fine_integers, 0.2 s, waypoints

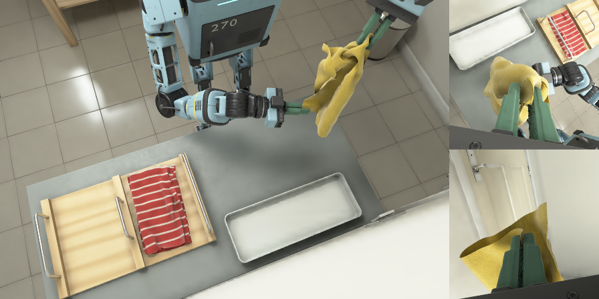R 482 61 293, 36 93 -6, -93 36 -1, 2. L 485 125 589, 28 -47 -84, -69 -71 16, 11. Base. Camera 827 -370 1205, -32 16 -94, 35 93 4
48199,6097,29316,-9698,14050,9015,180,48519,12548,58870,25380,-9659,6322,1147,0,0,0

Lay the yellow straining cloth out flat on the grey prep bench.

48012,4804,30724,-10336,14735,8680,0,48530,13856,58368,25411,-9158,6107,806,-1,-13,0
